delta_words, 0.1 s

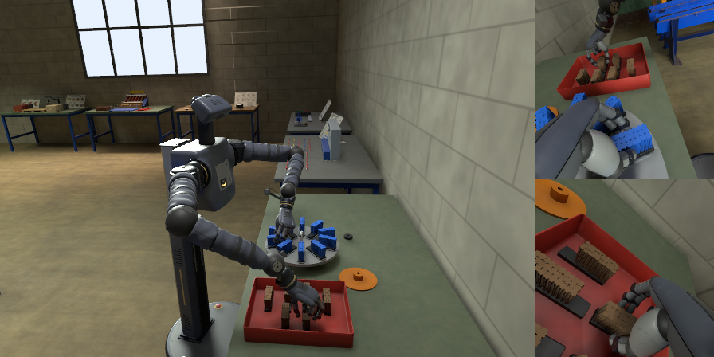R 106 797 907, 0 100 0, 99 0 -12, 38, tips 15 20 124, 23 73 125, 6 73 125, -10 41 61, -22 40 56. L 15 740 1312, -36 93 -9, -21 1 98, 17, tips 14 -30 124, 23 -62 125, 5 -62 125, -10 -43 56, -22 -42 51. Base. Camera 1645, -1 33 94, 100 3 0

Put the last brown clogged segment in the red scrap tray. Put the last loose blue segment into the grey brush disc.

R up 1 open 1t500499500i501500500m500500500r500500503l500500502 L down 1 tipaway 0 close 15t502472489i498514495m500515494r500500499l501501500 B500500500
